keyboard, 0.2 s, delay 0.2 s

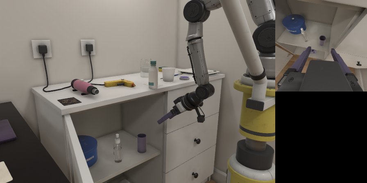R 125 350 871, -54 67 51, 69 0 72, 72. Camera 583, 0 24 97, 100 1 0

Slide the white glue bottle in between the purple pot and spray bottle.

> a1 r48 q1
